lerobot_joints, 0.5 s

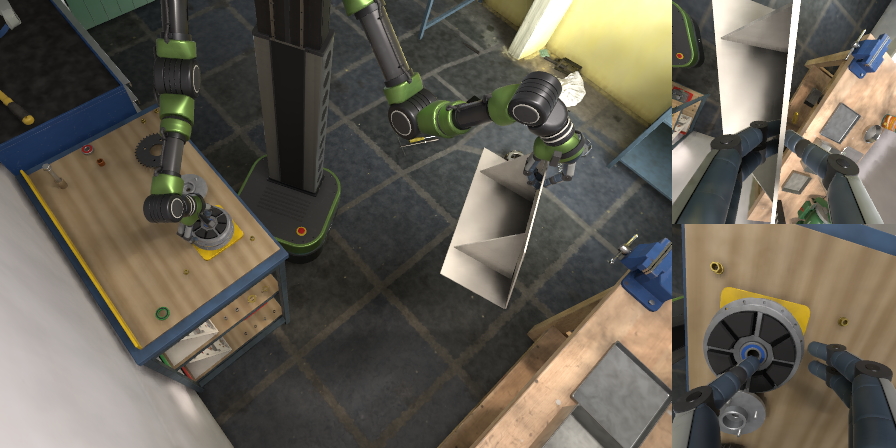R joints -17 35 42 19 -111 30, 566 -36 961, 3 -1 -100, 98 -20 3, 52, tips 0 -36 145, 12 34 146, -12 34 147. L joints 60 41 104 -20 -94 -165, 342 781 1379, 2 22 -97, 7 97 23, 0, tips 0 6 145, 12 -8 146, -12 -8 146. Torso joints 844. Base. Camera 1005 461 2176, -44 -9 -89, -33 94 7
{"right_j1.pos": -17.4, "right_j2.pos": 35.1, "right_j3.pos": 42.1, "right_j4.pos": 18.6, "right_j5.pos": -110.8, "right_j6.pos": 30.4, "right_grip.pos": 41, "right_thumb_x.pos": 0.0, "right_thumb_y.pos": -35.5, "right_thumb_z.pos": 145.3, "right_index_x.pos": 11.5, "right_index_y.pos": 33.8, "right_index_z.pos": 146.3, "right_middle_x.pos": -11.5, "right_middle_y.pos": 33.9, "right_middle_z.pos": 146.5, "left_j1.pos": 60.4, "left_j2.pos": 40.8, "left_j3.pos": 103.7, "left_j4.pos": -20.0, "left_j5.pos": -93.8, "left_j6.pos": -165.5, "left_grip.pos": 0, "left_thumb_x.pos": 0.0, "left_thumb_y.pos": 6.1, "left_thumb_z.pos": 144.7, "left_index_x.pos": 11.5, "left_index_y.pos": -7.6, "left_index_z.pos": 146.1, "left_middle_x.pos": -11.5, "left_middle_y.pos": -7.8, "left_middle_z.pos": 146.3, "t1.pos": 843.7, "forward.pos": 0.0, "left.pos": 0.0, "turn_left.pos": 0.0}

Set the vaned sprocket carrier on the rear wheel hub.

{"right_j1.pos": -10.5, "right_j2.pos": 12.5, "right_j3.pos": 79.4, "right_j4.pos": 29.9, "right_j5.pos": -112.5, "right_j6.pos": 52.7, "right_grip.pos": 46, "right_thumb_x.pos": 0.0, "right_thumb_y.pos": -38.6, "right_thumb_z.pos": 145.3, "right_index_x.pos": 11.5, "right_index_y.pos": 37.3, "right_index_z.pos": 146.2, "right_middle_x.pos": -11.5, "right_middle_y.pos": 37.4, "right_middle_z.pos": 146.5, "left_j1.pos": 60.4, "left_j2.pos": 40.9, "left_j3.pos": 103.7, "left_j4.pos": -20.0, "left_j5.pos": -93.9, "left_j6.pos": -165.5, "left_grip.pos": 0, "left_thumb_x.pos": 0.0, "left_thumb_y.pos": -15.7, "left_thumb_z.pos": 131.8, "left_index_x.pos": 11.5, "left_index_y.pos": 12.2, "left_index_z.pos": 135.5, "left_middle_x.pos": -11.5, "left_middle_y.pos": 12.4, "left_middle_z.pos": 136.1, "t1.pos": 843.8, "forward.pos": 0.0, "left.pos": 0.0, "turn_left.pos": 0.0}
